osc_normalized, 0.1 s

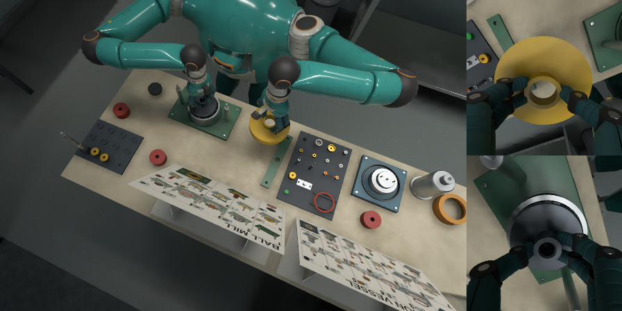R 337 -28 91, 0 -1 -100, -92 38 0, 20, tips 0 -17 145, 12 22 147, -12 18 146. L 361 228 184, 0 0 -100, -50 -87 0, 36, tips 0 27 145, 12 -26 146, -12 -27 146. Base. Camera 756 271 917, -31 -13 -94, -39 92 0

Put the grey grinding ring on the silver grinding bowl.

[-0.003, -0.005, -0.011, 0.000, 0.000, 0.000, 0.91, 0.000, 0.000, 0.000, 0.000, 0.000, 0.000, 0.000, 0.000, 0.000, 0.000, 0.000, 0.000, 0.000, 0.000, 0.000, 0.66, 0.000, 0.000, 0.000, 0.000, 0.000, 0.000, 0.000, 0.000, 0.000, 0.000, 0.000, 0.000]
